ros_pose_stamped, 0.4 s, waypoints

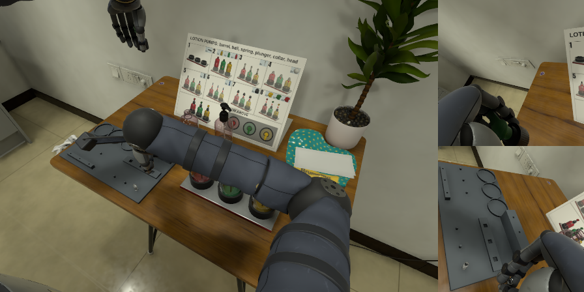R 424 119 129, -11 4 -99, 79 61 -6, 0, tips 15 38 124, 24 51 126, 6 53 125, -10 42 58, -22 41 52. L 650 234 333, 0 0 -100, -71 -71 0, 21, tips 15 -28 124, 21 -66 125, 4 -62 125, -12 -59 122, -27 -62 109. Base. Camera 136 -197 604, 64 27 -72, 37 -93 -1
right_pose: {position: {x: 0.4235, y: 0.1188, z: 0.1294}, orientation: {x: -0.444, y: -0.894, z: 0.007, w: 0.058}}
right_gripper: {position: 0.0000}
right_thumb: {thumb_x: 0.0150, thumb_y: 0.0381, thumb_z: 0.1236}
right_index: {index_x: 0.0243, index_y: 0.0509, index_z: 0.1255}
right_middle: {middle_x: 0.0063, middle_y: 0.0534, middle_z: 0.1247}
right_ring: {ring_x: -0.0101, ring_y: 0.0421, ring_z: 0.0576}
right_little: {little_x: -0.0215, little_y: 0.0413, little_z: 0.0523}
left_pose: {position: {x: 0.6498, y: 0.2340, z: 0.3329}, orientation: {x: -0.924, y: 0.383, z: 0.003, w: 0.001}}
left_gripper: {position: 0.0209}
left_thumb: {thumb_x: 0.0147, thumb_y: -0.0281, thumb_z: 0.1245}
left_index: {index_x: 0.0208, index_y: -0.0659, index_z: 0.1253}
left_middle: {middle_x: 0.0037, middle_y: -0.0620, middle_z: 0.1255}
left_ring: {ring_x: -0.0124, ring_y: -0.0595, ring_z: 0.1217}
left_little: {little_x: -0.0272, little_y: -0.0616, little_z: 0.1093}
base: {forward: 0.0000, left: 0.0000, turn_left: 0.000}

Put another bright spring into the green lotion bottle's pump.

right_pose: {position: {x: 0.4290, y: 0.0291, z: 0.1776}, orientation: {x: -0.470, y: -0.875, z: 0.066, w: 0.094}}
right_thumb: {thumb_x: 0.0167, thumb_y: 0.0443, thumb_z: 0.1218}
right_index: {index_x: 0.0231, index_y: 0.0466, index_z: 0.1239}
right_middle: {middle_x: 0.0063, middle_y: 0.0505, middle_z: 0.1237}
right_ring: {ring_x: -0.0103, ring_y: 0.0425, ring_z: 0.0565}
right_little: {little_x: -0.0217, little_y: 0.0420, little_z: 0.0513}
left_pose: {position: {x: 0.6498, y: 0.2339, z: 0.3330}, orientation: {x: -0.924, y: 0.383, z: 0.003, w: 0.001}}
left_gripper: {position: 0.0061}
left_thumb: {thumb_x: 0.0173, thumb_y: -0.0470, thumb_z: 0.1192}
left_index: {index_x: 0.0202, index_y: -0.0516, index_z: 0.1206}
left_middle: {middle_x: 0.0040, middle_y: -0.0584, middle_z: 0.1241}
left_ring: {ring_x: -0.0124, ring_y: -0.0598, ring_z: 0.1217}
base: {forward: -0.0001, left: -0.0001, turn_left: 0.000}
